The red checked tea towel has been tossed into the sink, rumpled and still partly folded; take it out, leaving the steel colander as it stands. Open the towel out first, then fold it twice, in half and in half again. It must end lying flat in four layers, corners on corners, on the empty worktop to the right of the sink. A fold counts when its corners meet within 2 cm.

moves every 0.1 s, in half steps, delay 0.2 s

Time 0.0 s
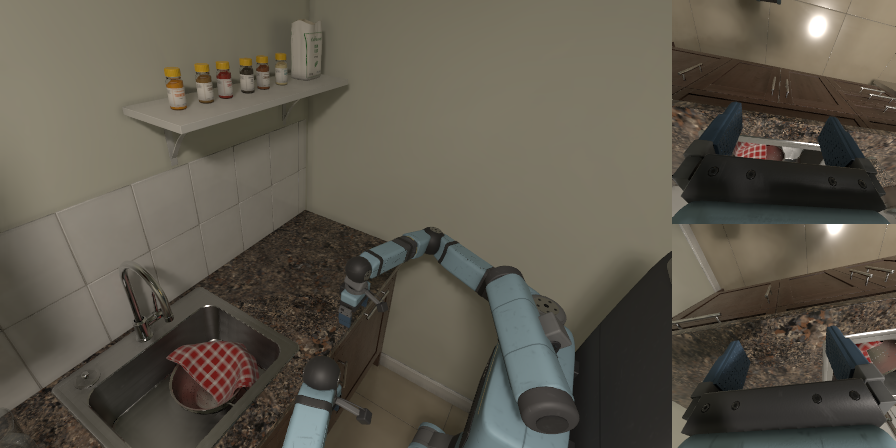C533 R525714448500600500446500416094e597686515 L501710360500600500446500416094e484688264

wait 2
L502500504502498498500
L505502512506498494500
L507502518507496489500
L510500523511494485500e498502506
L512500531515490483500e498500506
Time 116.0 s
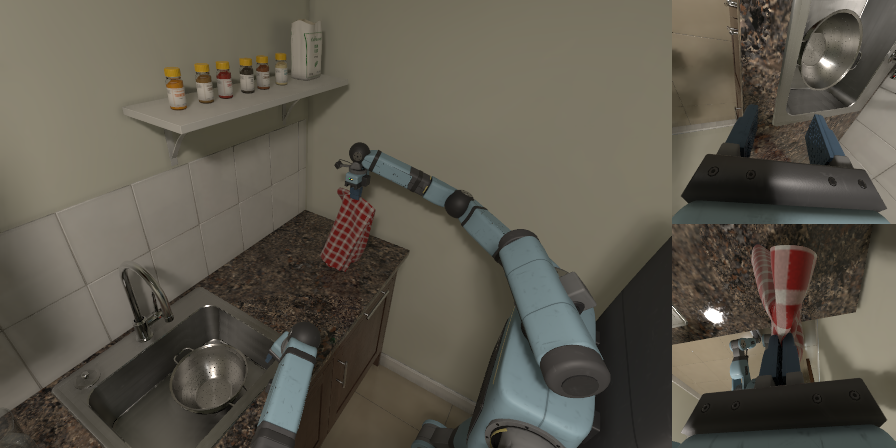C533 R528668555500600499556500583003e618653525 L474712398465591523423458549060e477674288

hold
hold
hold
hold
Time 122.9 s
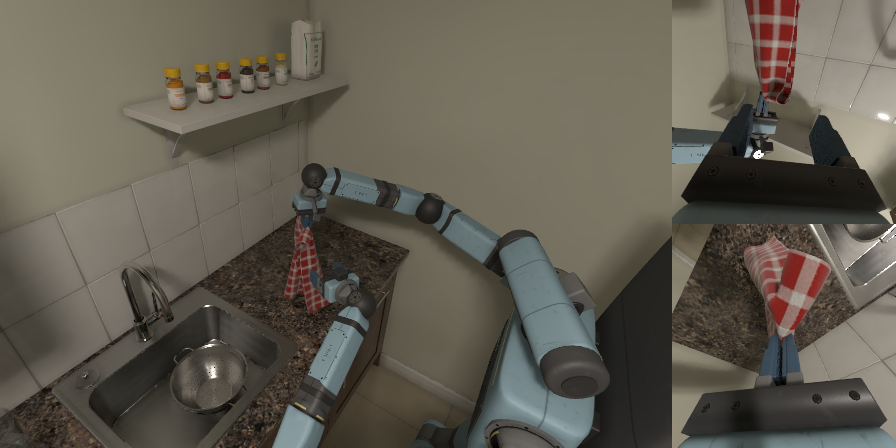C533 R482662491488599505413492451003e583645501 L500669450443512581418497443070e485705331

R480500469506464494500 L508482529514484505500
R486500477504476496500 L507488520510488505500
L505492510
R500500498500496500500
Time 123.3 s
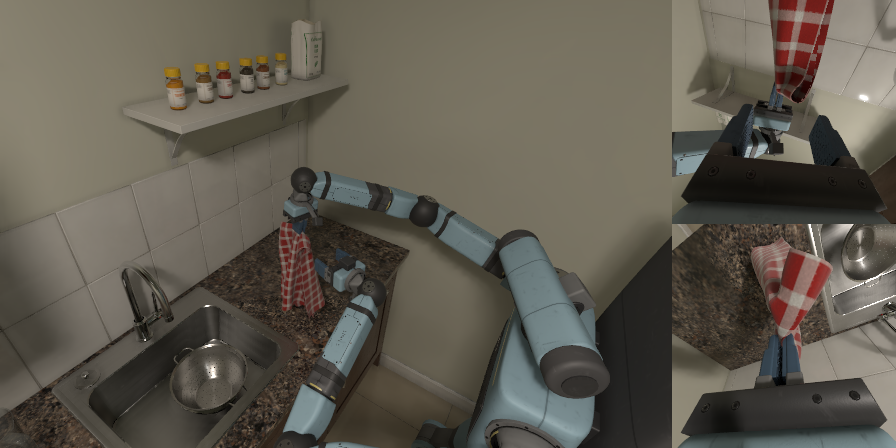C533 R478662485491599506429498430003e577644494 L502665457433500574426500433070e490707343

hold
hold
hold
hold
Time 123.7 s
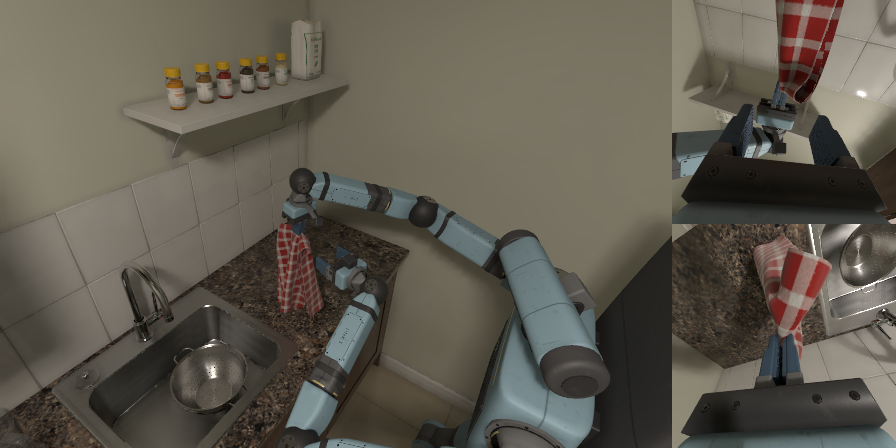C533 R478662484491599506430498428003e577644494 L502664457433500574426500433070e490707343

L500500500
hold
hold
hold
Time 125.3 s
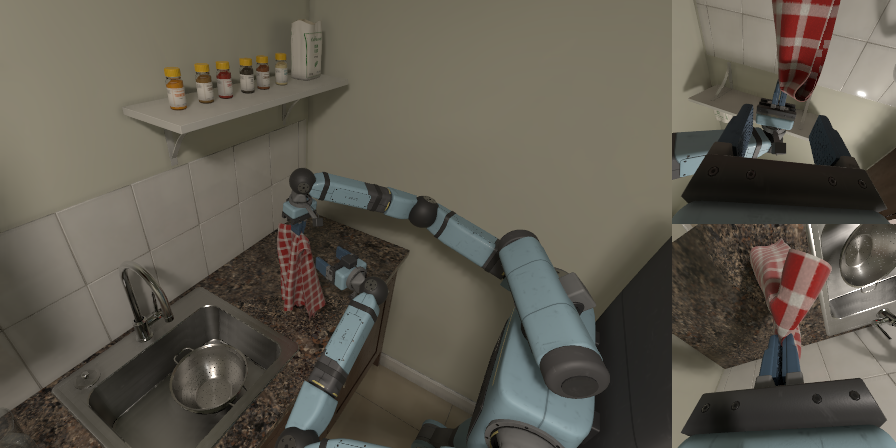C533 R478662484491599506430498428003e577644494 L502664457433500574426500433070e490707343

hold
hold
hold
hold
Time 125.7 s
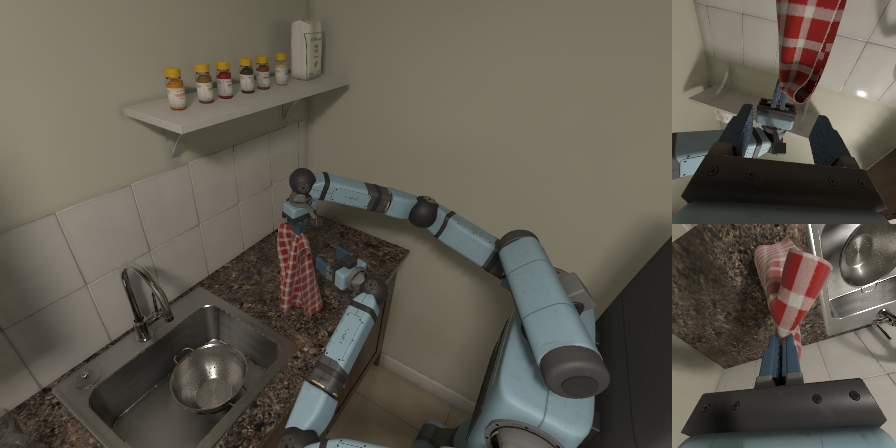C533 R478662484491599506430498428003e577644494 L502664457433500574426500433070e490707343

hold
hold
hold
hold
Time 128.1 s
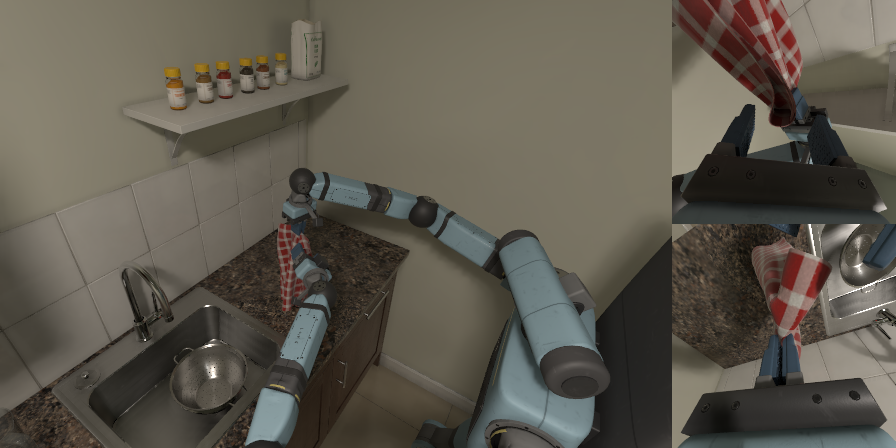C533 R478662484491599506430498428003e577644494 L485666464470500595429433478066e477678323

L489500537e504488532
L492500529e504492524
L495498518
L497500508
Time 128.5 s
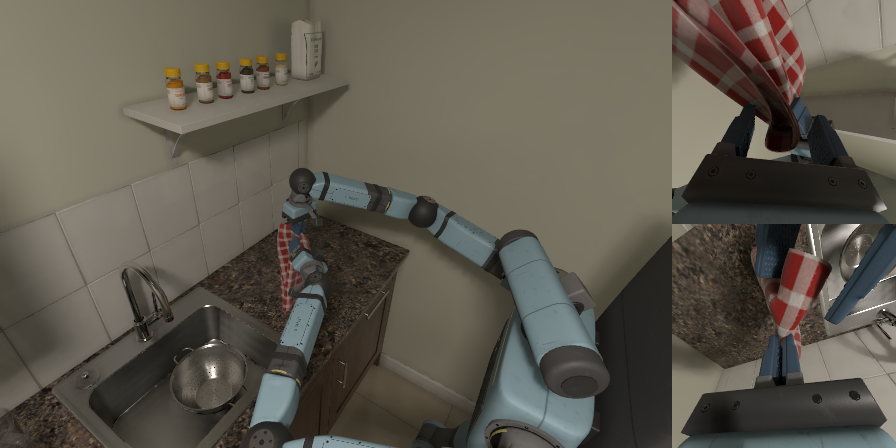C533 R478662484491599506430498428003e577644494 L482666472470500595429433478066e478677330

hold
hold
hold
hold
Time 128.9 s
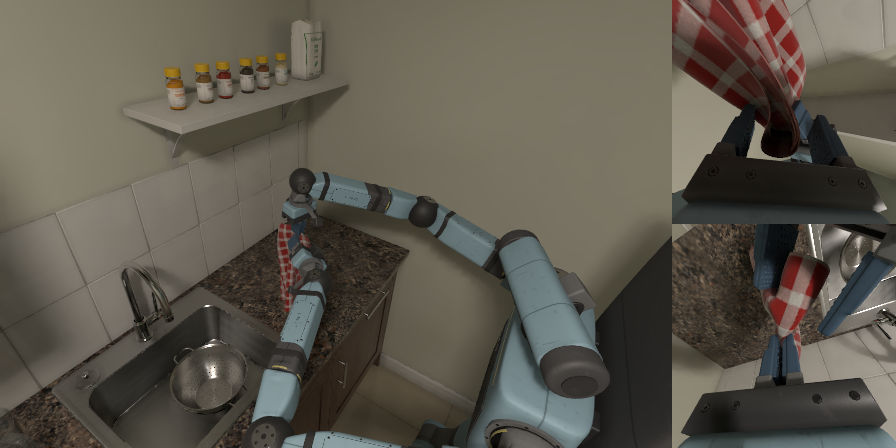C533 R478662484491599506430498428003e577644494 L482666473470500595429433478066e478677331

hold
hold
hold
hold
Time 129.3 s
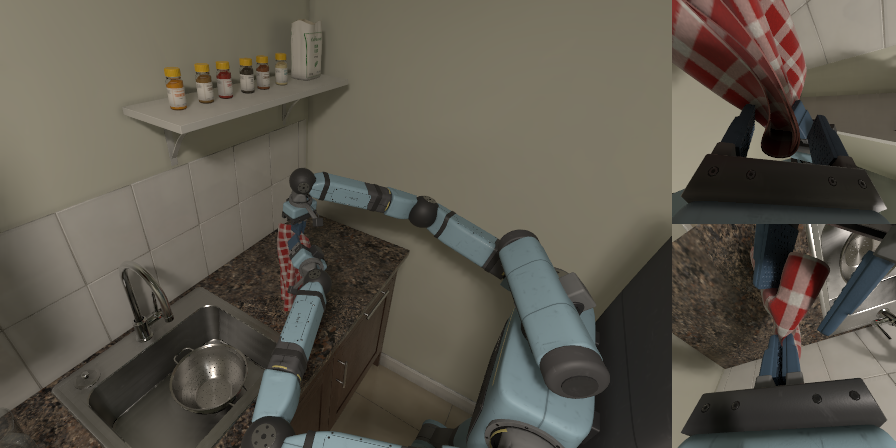C533 R478662484491599506430498428003e577644494 L482666473470500595429433478066e478677331

hold
hold
hold
hold
hold
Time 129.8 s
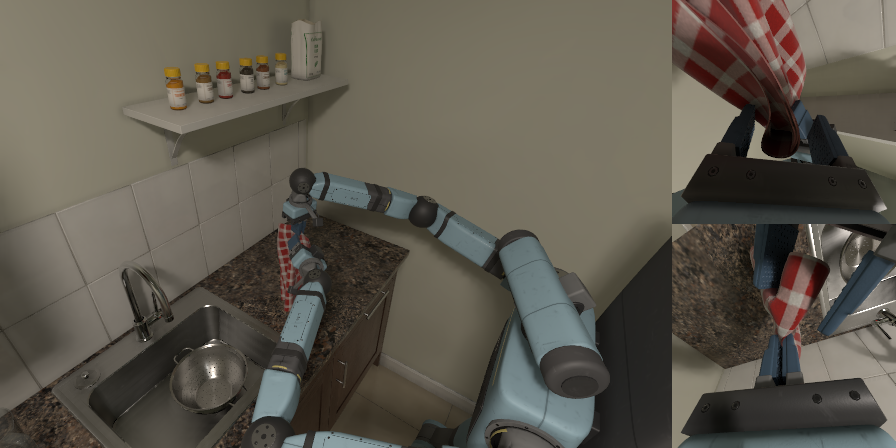C533 R478662484491599506430498428003e577644494 L482666473470500595429433478066e478677331

hold
hold
hold
hold
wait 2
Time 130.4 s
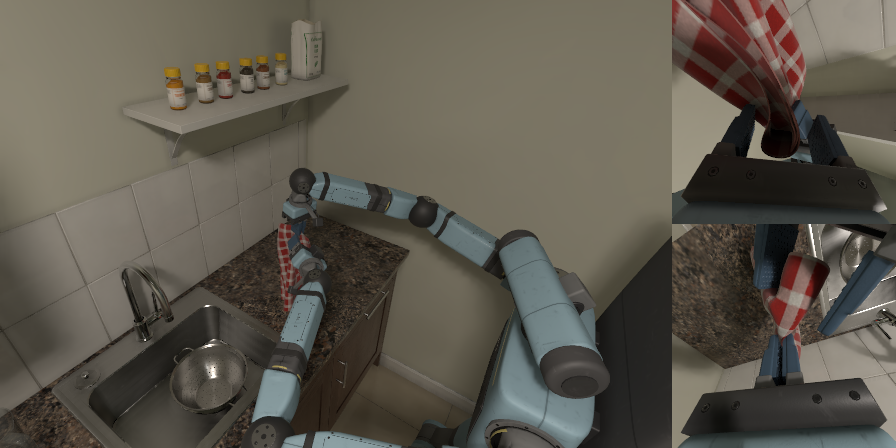C533 R478662484491599506430498428003e577644494 L482666473470500595429433478066e478677331

hold
L500500500500500500460
L500500500500500500460
L500500500500500500460
L500500500500500500460
L500500500500500500466
hold
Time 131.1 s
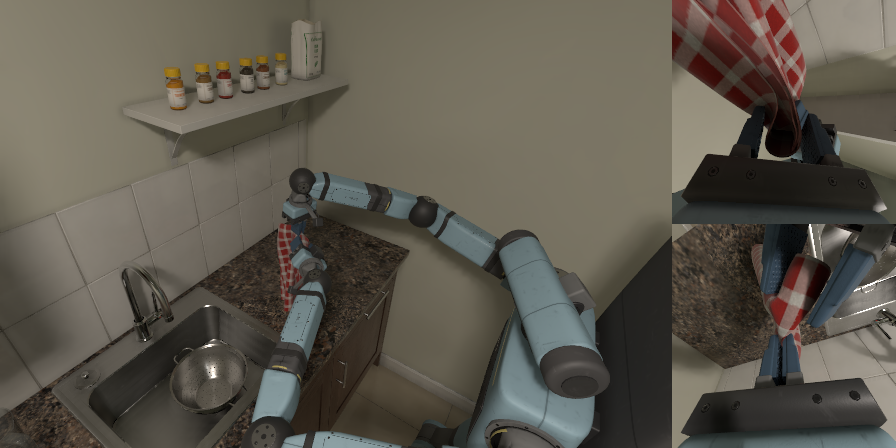C533 R478662484491599506430498428003e577644494 L482666473470500595429433478024e478677331

hold
hold
hold
hold
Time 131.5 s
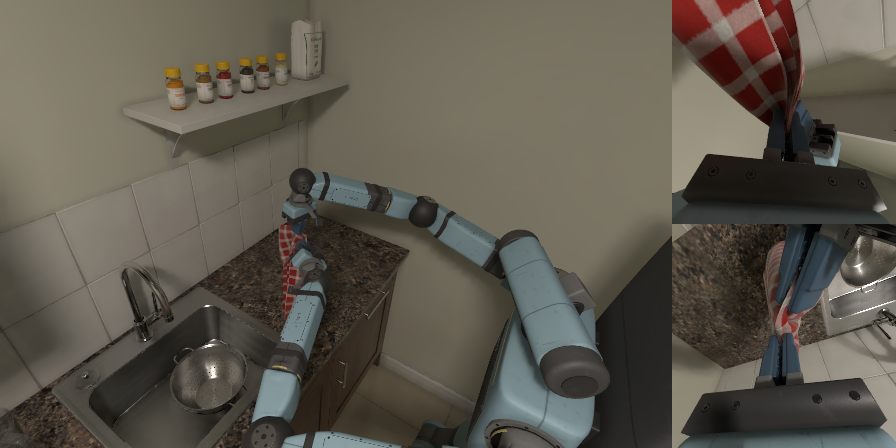C533 R478662484491599506430498428003e577644494 L482666473470500595429433478005e478677331

hold
R498500500 L500496500502498498500
R496500502500502500500 L500494500504494494500
R492500503 L500492502505490492500
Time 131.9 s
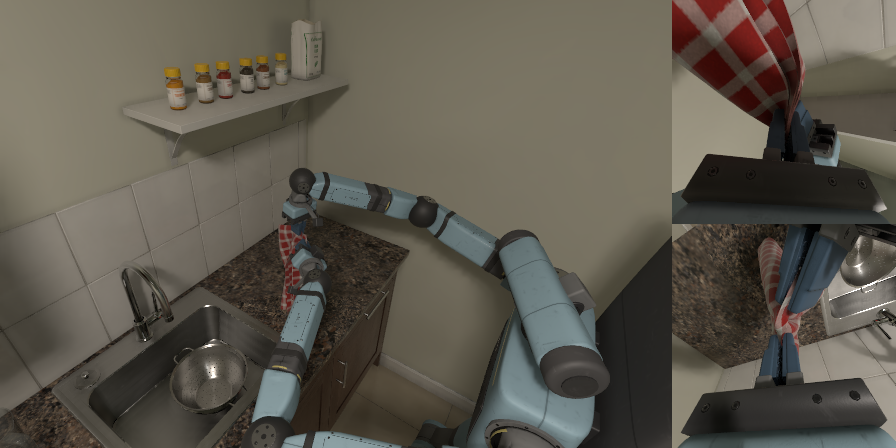C533 R478662484491599506430498428003e577644494 L482666473470500595429434477005e478677331

R490500503500502498500 L502488504505486488500
R490500505502502498500 L504488504507486485500
R490500505502502500500 L502486502507486485500
R488502505 L502486502507484487500
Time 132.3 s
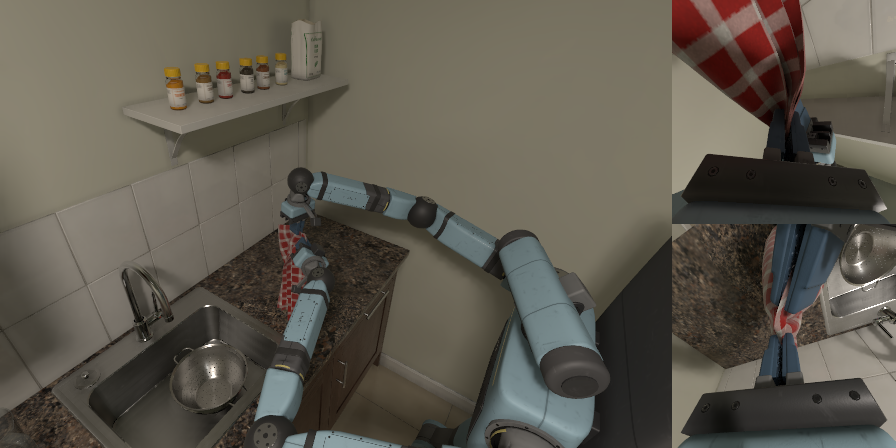C533 R476662485492600506429499430003e575643491 L482664474462500592426440469005e479681335

R488502503500502500500 L504486502509484487500
R488502503502504500500 L502488502509486485500
R490500505 L502488500507486485500e508504522
R492500505 L502490500505488490500
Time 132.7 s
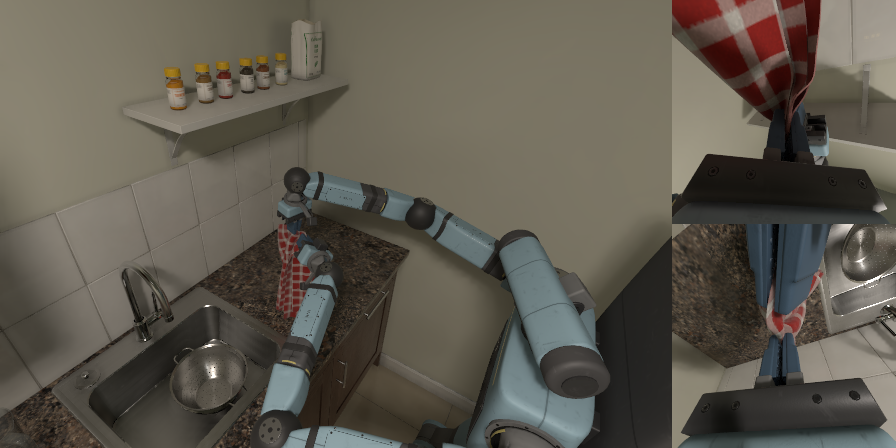C533 R474662486493600507428499431003e573643488 L482661474451499587424450457005e481684340

R494500502500502500500 L504492502506494494500
hold
L502498498
L502498498500500500500
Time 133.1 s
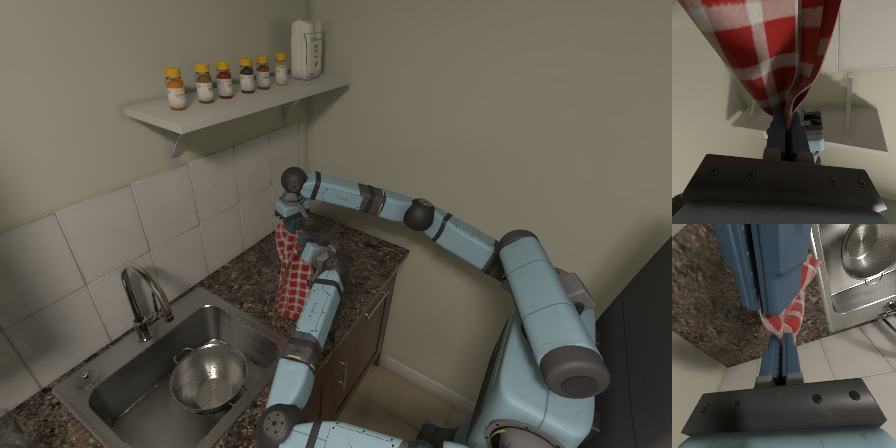C533 R472662487493600507427500432003e572643486 L483659475445500584424458450005e482685342

hold
hold
hold
hold
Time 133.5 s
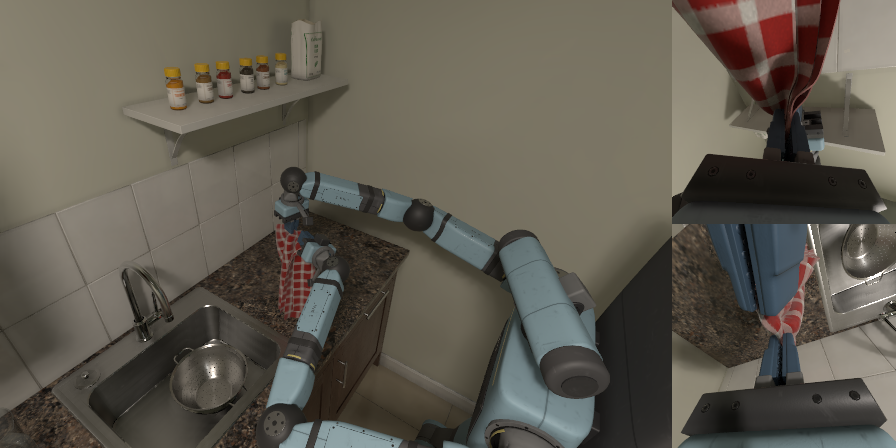C533 R472662486493600507427500432003e572643486 L483659475445500583424458450005e482684343

hold
hold
hold
R504502502498504498500 L504498498502504500500
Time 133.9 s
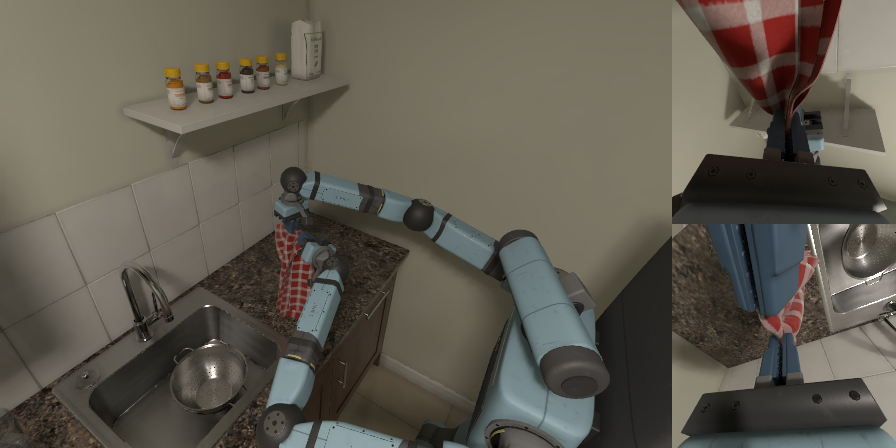C533 R472662486493600507427500432003e572643486 L483659475445500583424458450005e482684343

R508502499492508497500 L506496498502508498500
R514502499486516495500 L508494497504512494500
R520502497481520491500 L510492497503516490500
R524502496477522490500 L510492499503518490500
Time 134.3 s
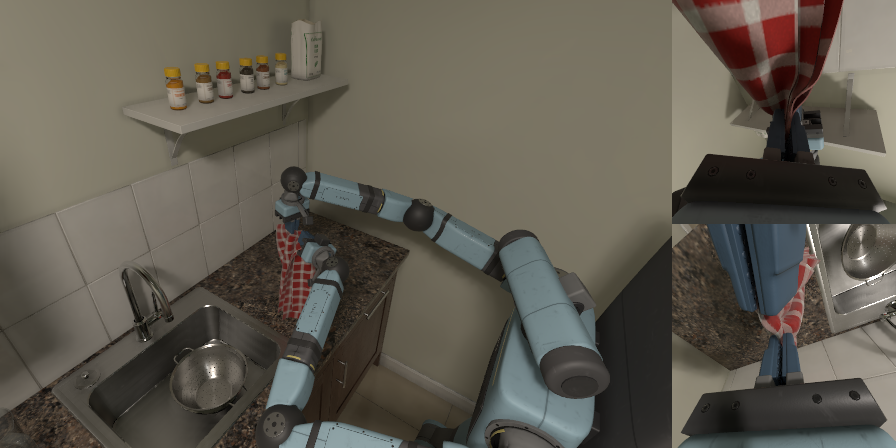C533 R474662486495600503424498435003e572643487 L483659474448501585422460453005e482685341

R524502494477524490500 L510492499503518490500
R522502496477524492500 L510494497505518488500
R522502494477522492500 L510494497505518488500
R522500494477522490500 L510492499503520490500
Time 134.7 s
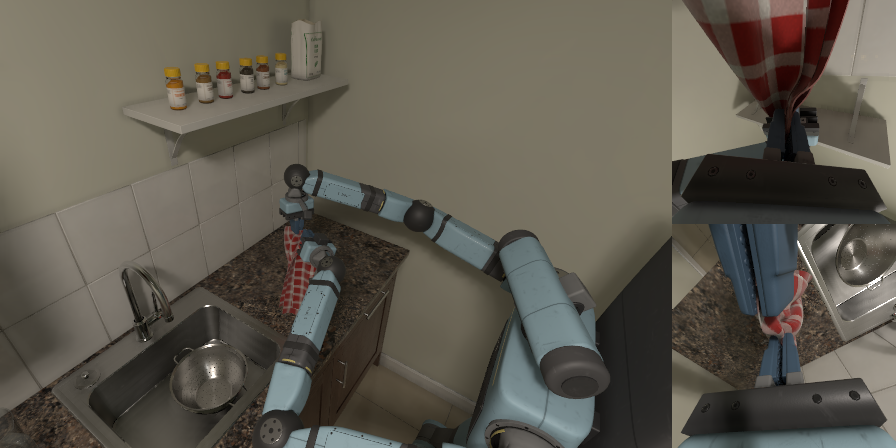C533 R478663485501599487414495450003e574646490 L485657474459502591413468462005e481684338

R522500494477522490500 L510492499503520490500
R522500494477522492500e516512525 L510492497505518488500
R522500494477524492500e522508528 L512492497505518488500
R522500494477524490500e522510526 L512492499503518490500
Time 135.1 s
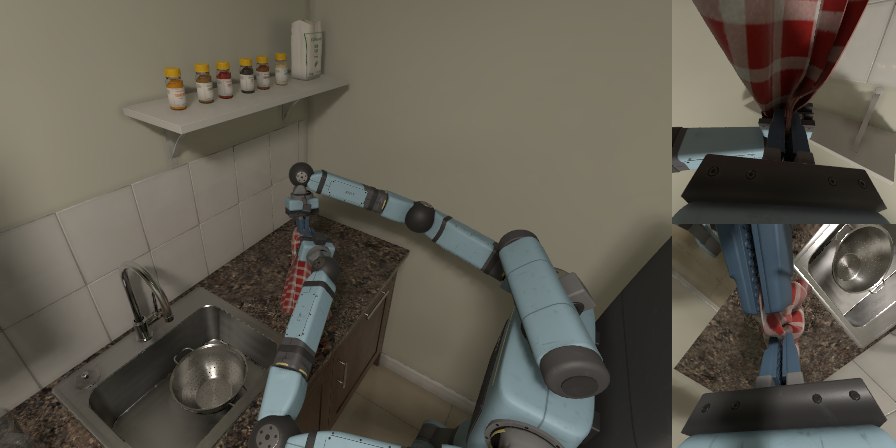C533 R483663484504595470406494466003e577649495 L487656473473503596406476474005e480683335

R520500495477522490500 L510492499503518490500
R520500495477522490500 L508492497503520490500
R518500495479522491500 L508492497505518490500
R516500495483516493500 L508494499503514492500
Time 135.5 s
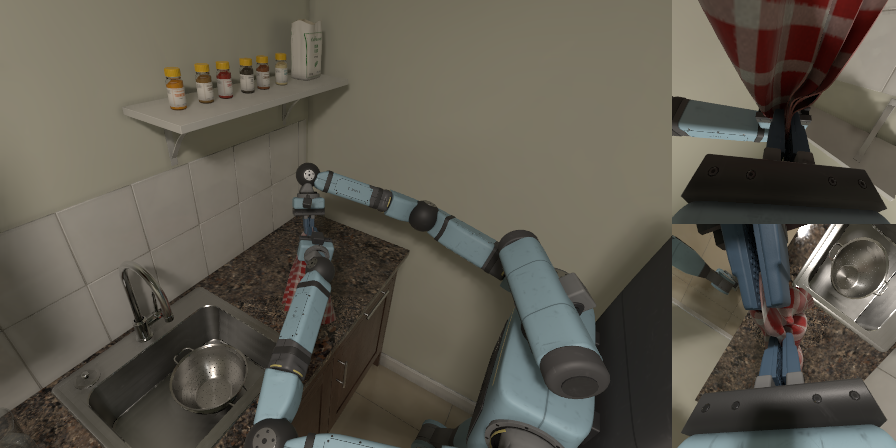C533 R488663483504588453401496484003e582653501 L490654473486502599402485486005e478678331

R512500497488512495540 L506494500502510494500
R504500498494506498540
R500502498498502500540
R500502498500500500540
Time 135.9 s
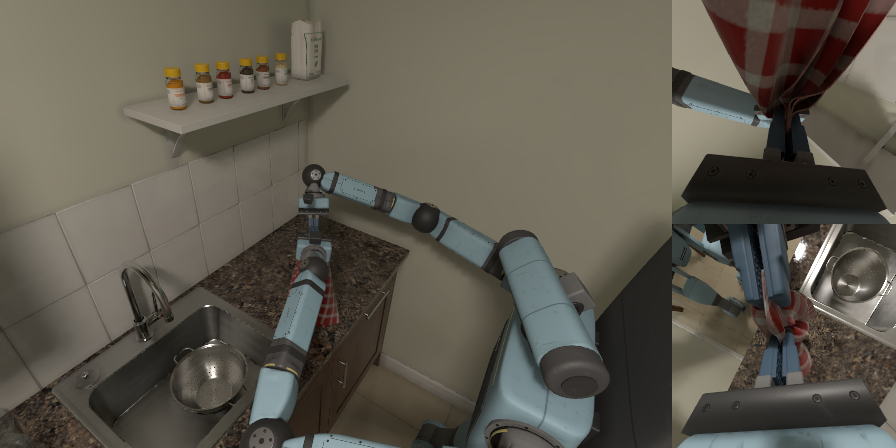C533 R491663482502582443400500496003e585656504 L491653473495501600401491495005e477675330

R500500500500500500530 L500500500
hold
hold
hold
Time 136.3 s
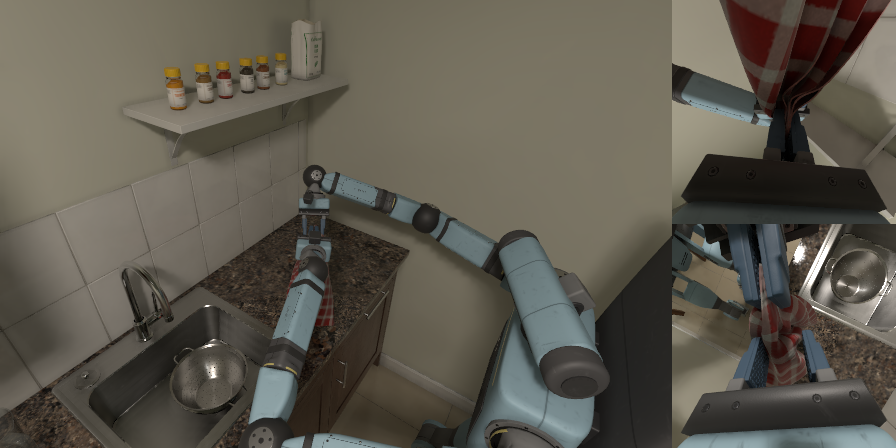C533 R491663482502582443400500496062e585656504 L491653473495500600401491496005e477675330

hold
hold
R500500502
R500504506
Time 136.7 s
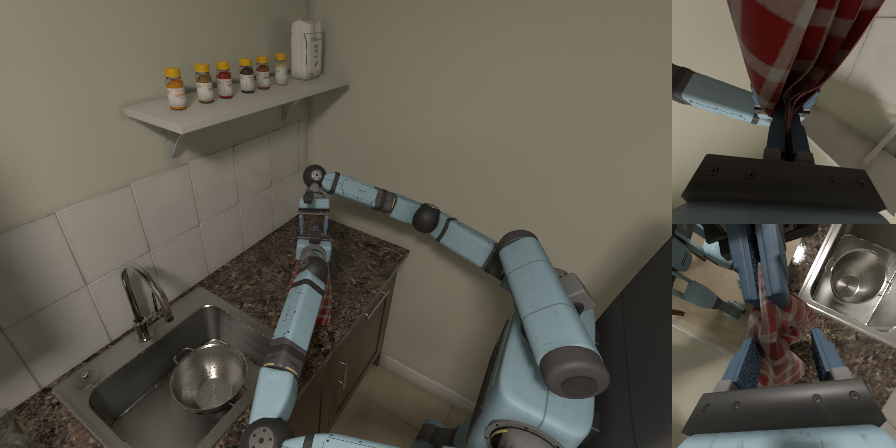C533 R491663482502582443400500496062e585656504 L491653473495500600401491495005e477675330

R499508512
R500514522
R498518528
R498522532
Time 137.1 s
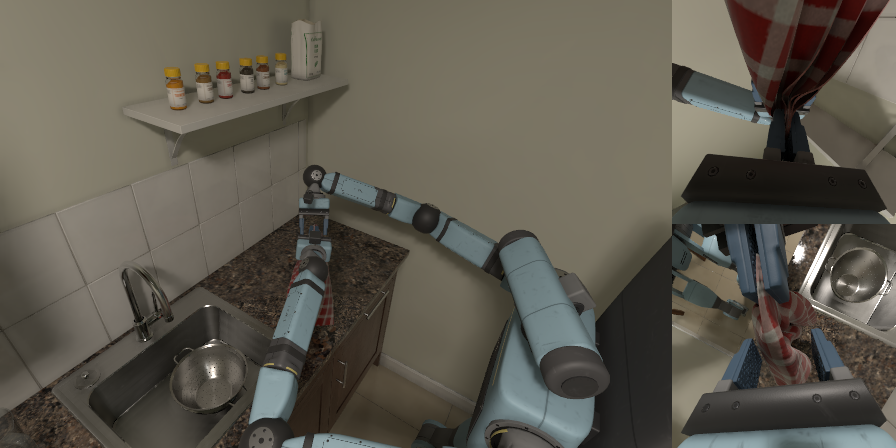C533 R491664484502582443400500496062e585657504 L491653473495500600401491495005e477675330

R498520530
R500516524
R499510516
hold
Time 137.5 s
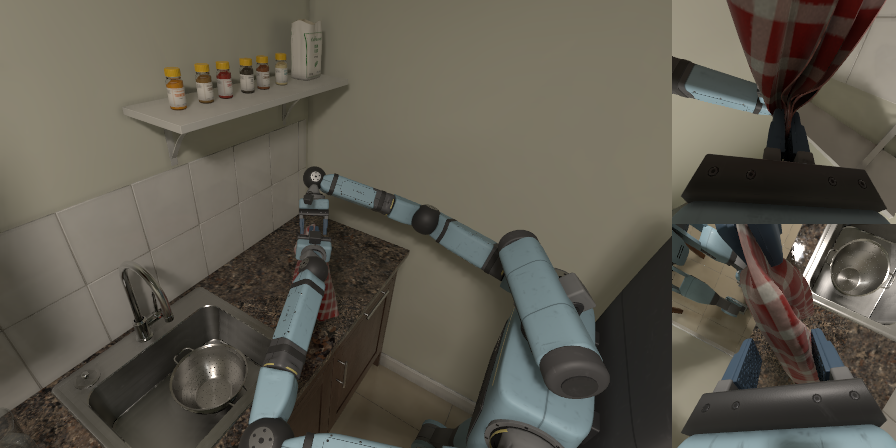C533 R490668491502582443400500496062e585658505 L491653473495501600401491495005e477675330

R500500502
hold
hold
hold
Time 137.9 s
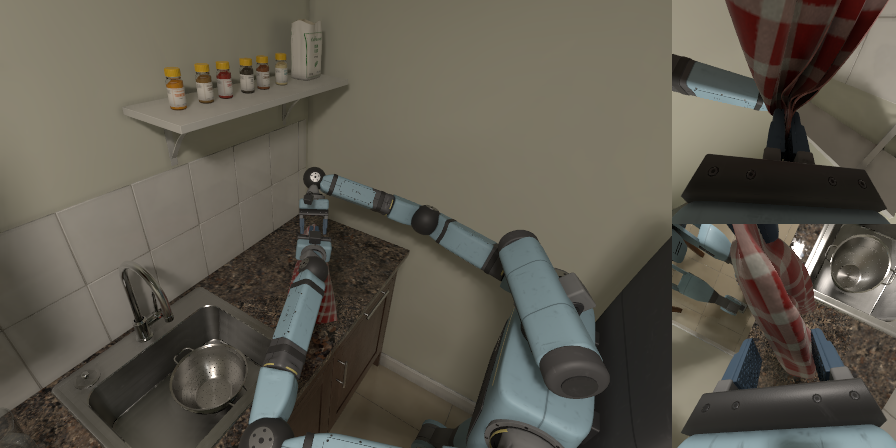C533 R490669492502582443400500496062e585658505 L491653473495500600401491495005e477675330

hold
hold
hold
R498506502498498500508
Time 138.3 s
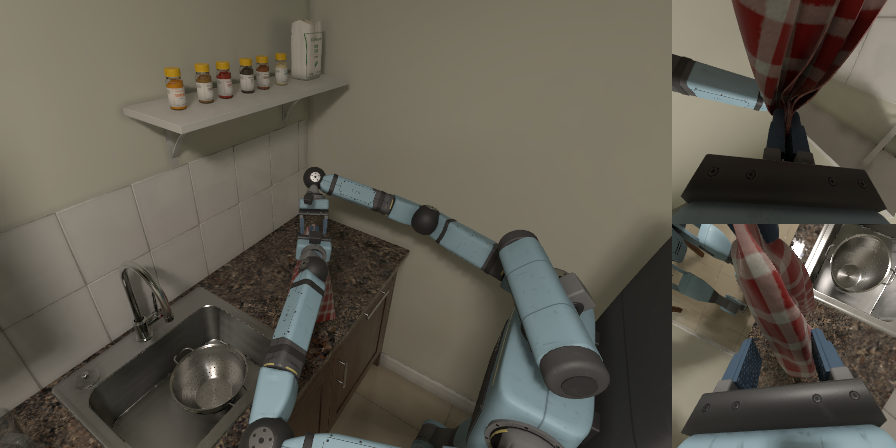C533 R490669492502582443400500496062e585658505 L491653473495501600401491495005e477675330

R494512506496496502500
R491520511494494504500
R489526513492492505500
R489528515492490505500
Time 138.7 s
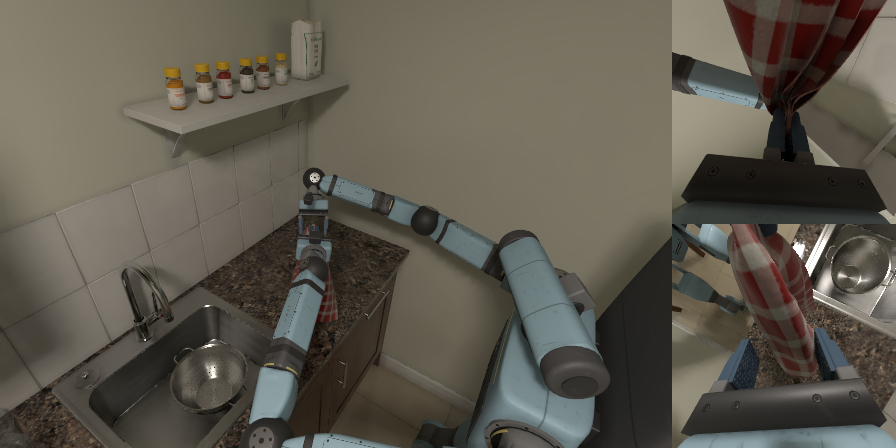C533 R490671493502581442400498494070e584659503 L491653473495500600401491495005e477675330

R489528515492490505500
R491522511494494504500
R494514506496496504500
R498506506
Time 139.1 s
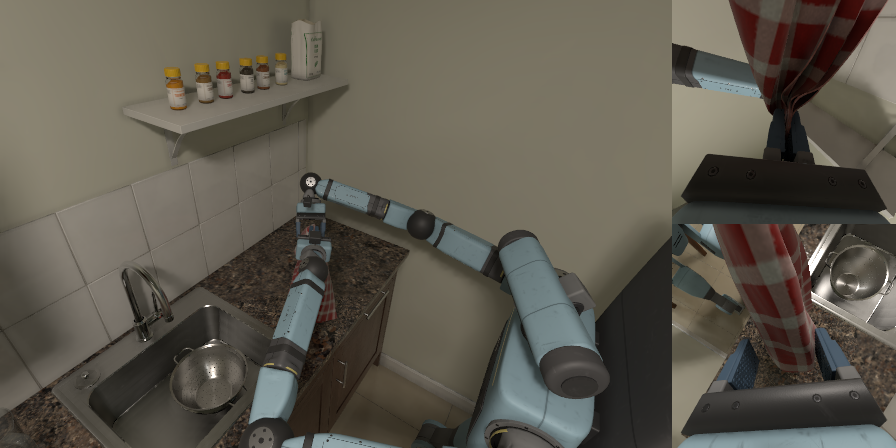C533 R487677496504578437401494487070e580661500 L491653473495501600401491495005e477675330

hold
hold
hold
hold
